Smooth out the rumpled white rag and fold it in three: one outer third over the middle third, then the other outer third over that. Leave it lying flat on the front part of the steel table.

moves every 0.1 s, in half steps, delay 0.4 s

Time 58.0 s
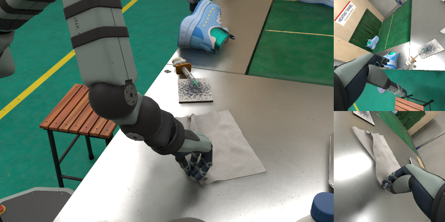C536 R505632384502600501587497549000t513533605i518541605m503538605r489538602e465527391 L471576483500600500410500457081t513510603i518411604m503411605r489410602e393502505

R497494499
R497484497500502500500
R497478497499504503500
R499476498497504508500i497492497
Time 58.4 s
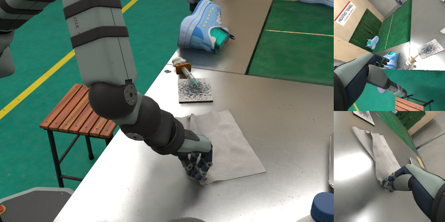C536 R505632384502600501587497549000t512536605i518542605m503538605r489538602e465527391 L471576483500600500410500457081t513510603i518411604m503411605r489410602e393502505

R502476499494504511500
R503478497492506512500
R504480494494508511500
R506482493495508513500t501499500i500501500m499504500r500504500
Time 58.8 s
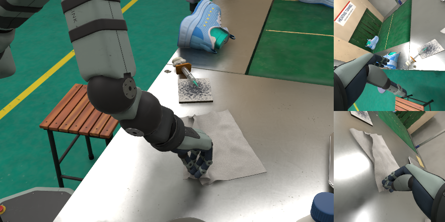C536 R505629383500600501588499547000t512538605i520541605m504537605r489538602e464525392 L471576483500600500410500457081t513510603i518411604m503411605r489410602e393502505

R506482493495506513500
R508484493493506514500
R510484492495506513500i500499500m500503501
R511486491495506513500t502503499
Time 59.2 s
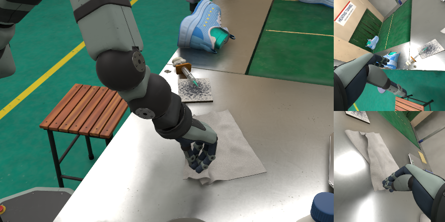C536 R506625382491600496590509542000t511538605i518541605m504537605r489538602e463521399 L471576483500600500410500457081t513510603i518411604m503411605r489410602e393502505

R510490492495506509500
Rt502504499i500498500m500499500
R498498501498500501500t502504499
Rt502505499i499497499
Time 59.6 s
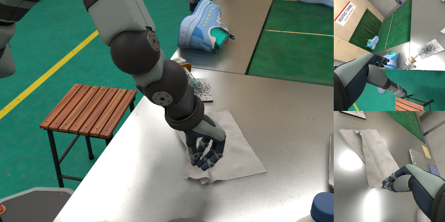C536 R508622380481598493590520538000t511535605i518541605m503541605r489542602e463521403 L471576483500600500410500457081t513510603i518411604m503411605r489410602e393502505

R498498501t502506498i499497499
Rt501505498
Rt501503499i500497499
hold
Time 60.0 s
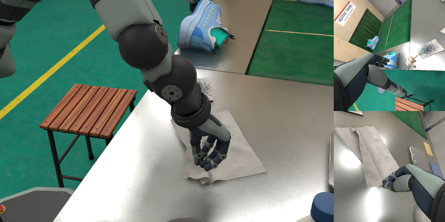C536 R509621379478597491590524536000t511536605i518542606m503541605r489542602e463521404 L471576483500600500410500457081t513510603i518411604m503411605r489410602e393502505

hold
Rt502504499
hold
hold
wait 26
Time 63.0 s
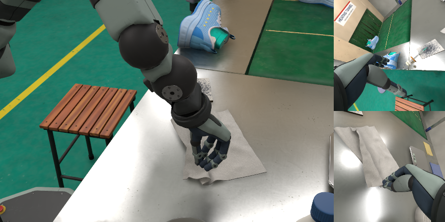C536 R509621379478597491590524536000t511537605i518543606m503541605r489542602e463521404 L471576483500600500410500457081t513510603i518411604m503411605r489410602e393502505

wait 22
R494498502501496497500
R493498505504492494500t501500500i500501500m500503500r500503500
R492498506505488491500t501492500i500506500m500507499r500507500
R490500506505484491500t501487500i500508500m500511501r500512500
R488502507505482491500t501488500i500511500m500511500r501508500
R489504509506480489500m500509501r500508500
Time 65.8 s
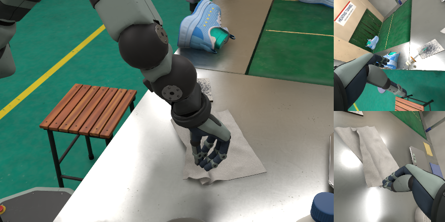C536 R509621379478597491590523537000t511537605i518543606m503541605r489542602e463521404 L471576483500600500410500457081t513510603i518411604m503411605r489410602e393502505

R489508509508478488500m500505500r500504500
R489510509508478488500
R488512507508478488500
R488514507506480489500
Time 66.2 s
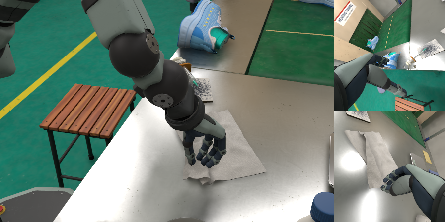C536 R508621380485599493587516547011t512527605i518550606m503551606r489552602e462521400 L471576483500600500410500457081t513510603i518411604m503411605r489410602e393502505

R488518507507480491500
R490520508506482493500
R492520506504486494500
R494518502504488494500
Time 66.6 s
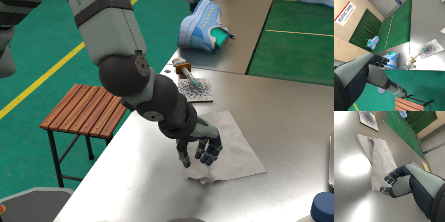C536 R506624382495600497579506562019t513524605i518555606m503556606r489556602e463523394 L471576483500600500410500457081t513510603i518411604m503411605r489410602e393502505

R496510500
hold
hold
hold
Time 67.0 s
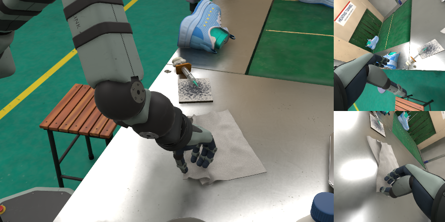C536 R504628384501600501570499571019t513524605i518555606m503556606r489556602e465527388 L471576483500600500410500457081t513510603i518411604m503411605r489410602e393502505

hold
R498502501
R496504502
R496506502
R497506503
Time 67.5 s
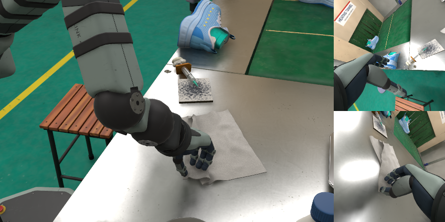C536 R504630384502600502568497573019t513524605i518555606m503556606r489556602e465528387 L471576483500600500410500457081t513510603i518411604m503411605r489410602e393502505

R498506501
R498504501
R498498501
Rt500499500
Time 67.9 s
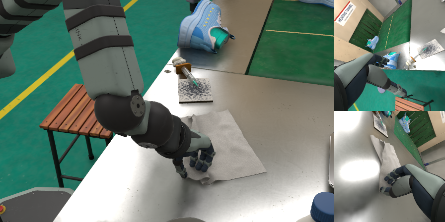C536 R504631384502600502568497573019t513524605i518555606m503556606r489556602e466529386 L471576483500600500410500457081t513510603i518411604m503411605r489410602e393502505

hold
hold
hold
hold
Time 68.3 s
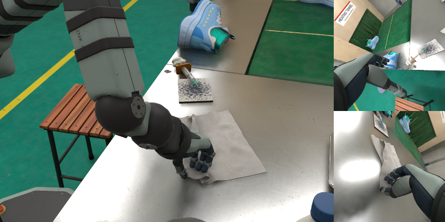C536 R504632384502600502568497573019t512524605i518555606m503556605r489556602e466530386 L471576483500600500410500457081t513510603i518411604m503411605r489410602e393502505

hold
R497500499
hold
R497502499
R498502501
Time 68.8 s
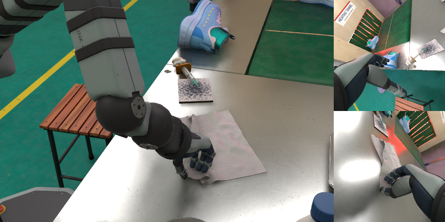C536 R504632384502600502568497573019t513523605i518555606m503556605r489556602e466530386 L471576483500600500410500457081t513510603i518411604m503411605r489410602e393502505

hold
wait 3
Rt500501500i499498500m500499500
Rt500504500i499494500m500496500r500496500
Rt500505500i500494500m500495500
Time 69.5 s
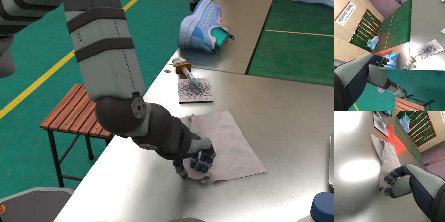C536 R504632384502600502568497573019t513523605i518555606m503555605r489556602e466530386 L471576483500600500410500457081t513510603i518411604m503411605r489410602e393502505

Rt500505500i500493500m500495500r500495500
Rt500505500i500493499m500495500r500495500
Rt500505500i500493499m500495500r500495500
Rt500505500i500493499m500495500r500495500
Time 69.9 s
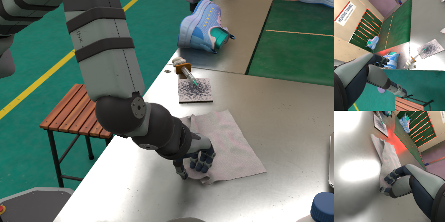C536 R504632384502600502568497573017t513524605i517553606m503554605r489555602e466530386 L471576483500600500410500457081t513510603i518411604m503411605r489410602e393502505

R496504500t500505500m500495500r500495500
Rt500505500i500495499m500495500r500495500
R498502501t500506500i500495498m500495500r500495500
Rt500502499m500495500r500495500
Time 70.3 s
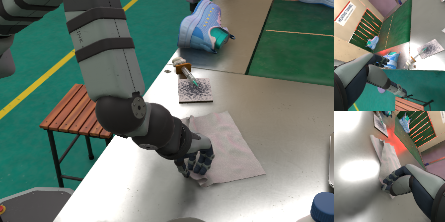C536 R504632384502600502568497573003t513530605i518545605m503548605r489549602e466530386 L471576483500600500410500457081t513510603i518411604m503411605r489410602e393502505

Rt501506499i499496499m500499500r500495500
Rt501511497i499495499m500499499
Rt502515495i499493497m500498498
Rt502514495
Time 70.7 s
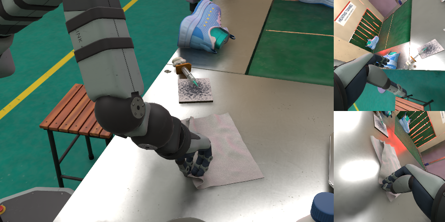C536 R504632384502600502568497573000t512532606i518543606m503542605r489543602e466530386 L471576483500600500410500457081t513510603i518411604m503411605r489410602e393502505

Rt502512496m500497499
Ri499496498
hold
hold
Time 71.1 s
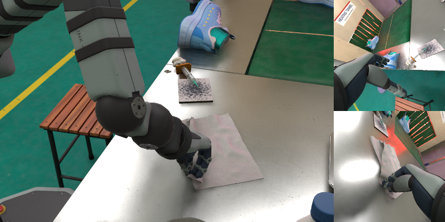C536 R504632384502600502568497573000t512536605i518539604m503541605r489539602e466530386 L471576483500600500410500457081t513510603i518411604m503411605r489410602e393502505

R497488499m501498499
R496480500499502503500
R498476501497506503500
R499478498496510506500
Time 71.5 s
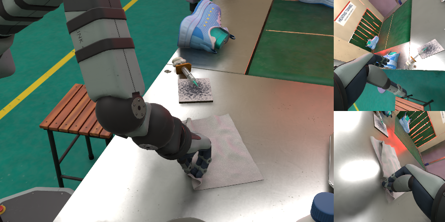C536 R504632384502600502568497573000t511538604i518537604m503540605r489538602e466530386 L471576483500600500410500457081t513510603i518411604m503411605r489410602e393502505

R503480497494512507500
R504480494492512507500
R505482491492512507500
R507484491494510507500m500498499
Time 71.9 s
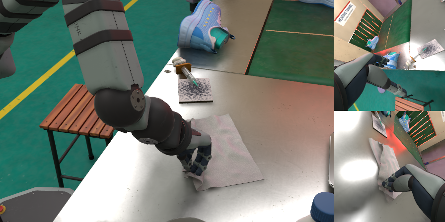C536 R504629384501600501569499572000t511538604i517537604m504540605r489538602e465527388 L471576483500600500410500457081t513510603i518411604m503411605r489410602e393502505

R504490494497506503500
Rt502499501i500505502m500502501r500503500
Rt502499500r500504500
hold
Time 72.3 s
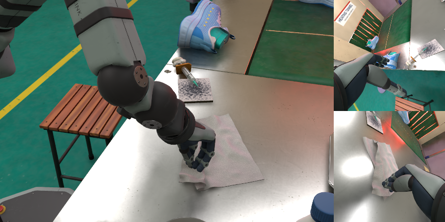C536 R505625382495600496575506565000t511538604i517537604m504540605r489538602e464524393 L471576483500600500410500457081t513510603i518411604m503411605r489410602e393502505

Ri500501500
Rt502503499i500499499
Rt502506498i500497499m500499499
Rt502508498i500496499
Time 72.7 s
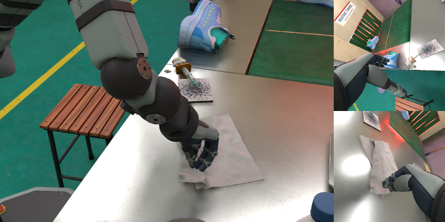C536 R506624381493600495577508563000t511537605i518540605m504541605r489540602e463523394 L471576483500600500410500457081t513510603i518411604m503411605r489410602e393502505

Rt502507498
Rt502503499i499498499
Rt502499500i499500500m499500500
Rm499500500
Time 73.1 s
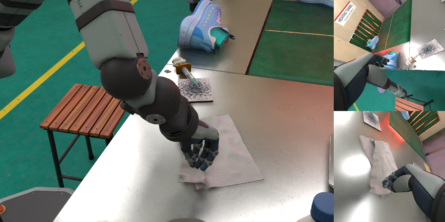C536 R506624381493600495577508563000t511538604i518541605m504541605r489542602e463523394 L471576483500600500410500457081t513510603i518411604m503411605r489410602e393502505

Rt502502500m500499500
Rt502503499i500499500
Rm501500500
Rt502501500i500499500
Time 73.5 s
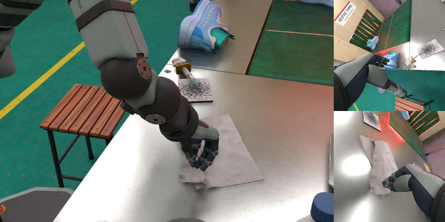C536 R506624381493600495577508563000t511538604i517540605m503541605r489542602e463523394 L471576483500600500410500457081t513510603i518411604m503411605r489410602e393502505

Rt502503499i500498499
Rt502504499
Rt502502500i500499500
hold
Rt502501500i500501501
hold
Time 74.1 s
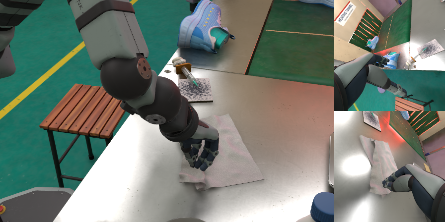C536 R506624381493600495577508563000t511538604i517541605m504541605r489542602e463523394 L471576483500600500410500457081t513510603i518411604m503411605r489410602e393502505

hold
Rt502504498i500498499
Rm500499499
Rt502505498i500497499
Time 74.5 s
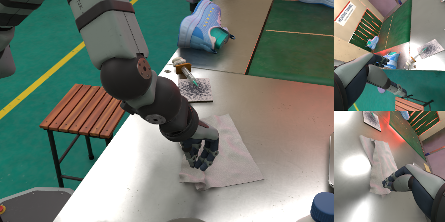C536 R506624381493600495577508563000t511538604i518541605m504541605r489542602e463523394 L471576483500600500410500457081t513510603i518411604m503411605r489410602e393502505

Rt502506498i499496499m500498499
Rt502507497i499495498
Rt502506498i499496498
Rt502502500i500499500m500499500
hold
Rt502501500i500501501
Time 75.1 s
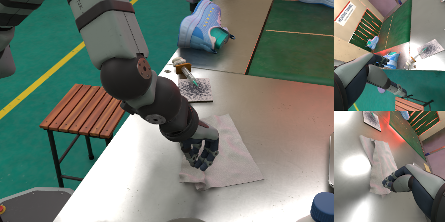C536 R506624381493600495577508563000t511539603i518541605m504541605r489542602e463523394 L471576483500600500410500457081t513510603i518411604m503411605r489410602e393502505

Rt502500500i500501500m499500500
Rm500500499
Rt502503499i500498499m500499499
Rt502505498
